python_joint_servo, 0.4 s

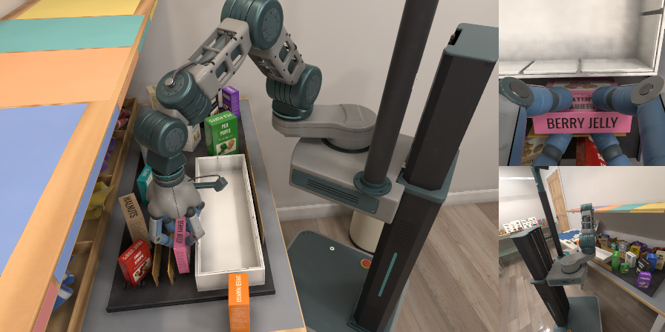R joints -29 -55 34 89 0 57 1, 251 513 110, 0 0 -100, 13 99 0, 33, tips 0 -26 157, 27 0 156, 0 26 157, -26 0 157. Torso joints 591. Base. Camera -158 868 704, 42 -66 -62, -85 -53 -1
arm.servo_j([-0.505, -0.964, 0.596, 1.559, 0.006, 0.989, 0.022])
arm.gripper.move(0.033)
arm.move_thumb(0.000, -0.026, 0.157)
arm.move_index(0.027, 0.000, 0.156)
arm.move_middle(0.000, 0.026, 0.157)
arm.move_ring(-0.026, 0.000, 0.157)
torso.move(0.591)
base.move(0.000, 0.000, 0.000)

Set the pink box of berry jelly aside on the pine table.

arm.servo_j([-0.676, -0.873, 0.667, 1.370, 0.042, 1.078, 0.226])
arm.gripper.move(0.018)
arm.move_thumb(0.000, -0.013, 0.151)
arm.move_index(0.008, 0.000, 0.148)
arm.move_middle(0.000, 0.007, 0.148)
arm.move_ring(-0.006, 0.000, 0.147)
